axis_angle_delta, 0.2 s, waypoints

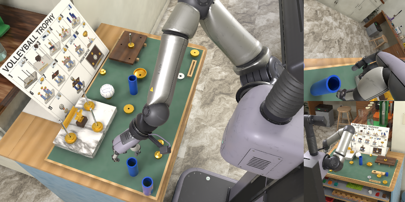R 381 120 137, -1 2 -100, 79 62 0, 30, tips 13 10 104, 13 68 105, 5 36 62, -8 33 56. Base. Camera 207 372 866, 19 -53 -83, -94 -33 -1

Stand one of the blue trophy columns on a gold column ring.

position: -1.1 -0.1 -0.2; rotation: -0.13 -0.14 0.98 5.6; gripper: 3.0; thumb: 0.0 0.1 0.0; index: 0.0 0.0 0.0; middle: 0.0 0.0 0.0; ring: 0.0 0.0 -0.1
base: 0.0 0.0 0.0
